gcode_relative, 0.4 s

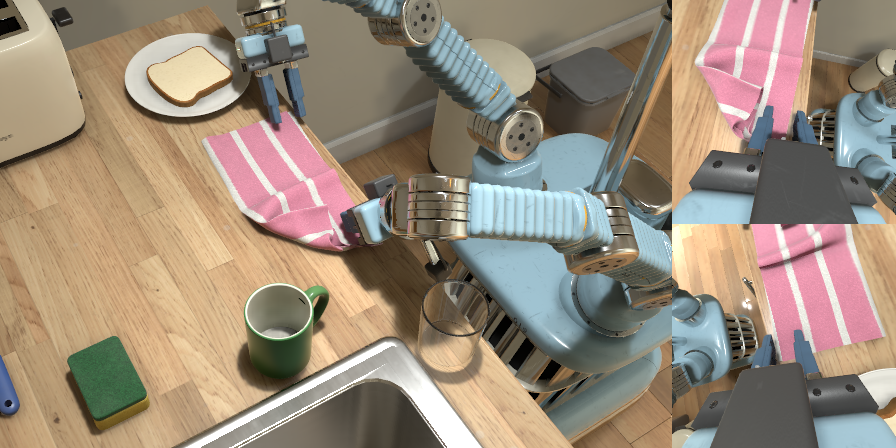R 544 -208 932, 8 61 -79, 99 -13 0, 28. L 557 25 935, -1 -66 -75, -100 1 1, 30. Camera 992 615 1813, -35 -53 -77, -85 52 3

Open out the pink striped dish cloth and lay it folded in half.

T1 G91 G1 X-0.3 Y0.4 Z-5.8
